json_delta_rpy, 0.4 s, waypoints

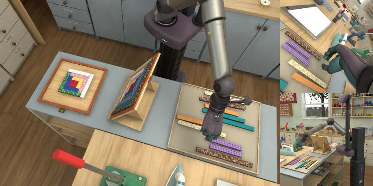R 418 571 1029, -3 -2 -100, 83 56 -3, 19, tips 15 30 124, 23 64 125, 6 64 125, -10 41 66, -22 39 59. Base. Camera 819 525 1894, -33 -31 -89, -70 72 1

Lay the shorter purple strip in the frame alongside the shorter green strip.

{"arm": {"position": {"x": -37.6, "y": 119.1, "z": -95.7}, "rotation": {"roll": 0.9, "pitch": -1.4, "yaw": -7.0}, "thumb": {"thumb_x": 0.1, "thumb_y": -0.3, "thumb_z": 0.1}, "index": {"index_x": 0.0, "index_y": 0.2, "index_z": 0.0}, "middle": {"middle_x": 0.0, "middle_y": 0.1, "middle_z": 0.1}, "ring": {"ring_x": 0.0, "ring_y": 0.1, "ring_z": 0.0}, "little": {"little_x": 0.2, "little_y": 0.1, "little_z": 0.0}}, "base": {"forward": 0.0, "left": 0.2, "turn_left": 0.0}}
